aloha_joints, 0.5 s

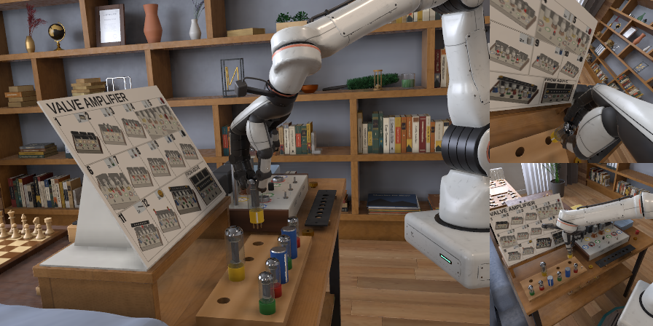R joints -18 5 107 -63 81 76, 579 37 937, 0 0 -100, 42 -91 0, 24, tips 21 42 176, 34 87 178, 8 86 178, -14 61 79, -31 60 72. Torso joints 377. Base. Camera 700 1028 1178, -10 -98 -20, -99 12 -6
[-0.321, 0.090, 1.865, -1.101, 1.415, 1.320, 0.17, 0.021, 0.042, 0.176, 0.034, 0.087, 0.178, 0.008, 0.086, 0.178, -0.014, 0.061, 0.079, -0.031, 0.060, 0.072, 0.377, 0.000, 0.000, 0.000]

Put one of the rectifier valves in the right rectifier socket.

[-0.133, -0.116, 1.947, -0.983, 1.235, 0.950, 0.06, 0.025, 0.071, 0.167, 0.031, 0.071, 0.173, 0.009, 0.073, 0.172, -0.014, 0.061, 0.079, -0.031, 0.060, 0.072, 0.377, 0.000, 0.000, 0.000]
